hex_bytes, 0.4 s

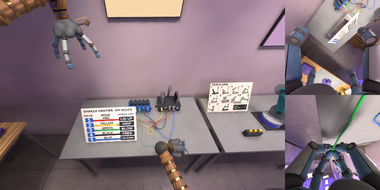R 313 929 377, 70 66 27, 37 -66 66, 6, tips 0 -17 178, 18 4 178, 2 8 173, -8 -3 173. L -360 306 632, 0 100 0, 100 0 4, 195, tips 0 110 179, 110 0 179, 0 -110 179, -110 0 179. Base. Camera 982, 0 70 72, 100 0 0

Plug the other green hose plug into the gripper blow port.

83D8FC867765931644FFF8008008008008008008008008008008008007FA8007FD800800800000800800800800800800800800800800800800800800800
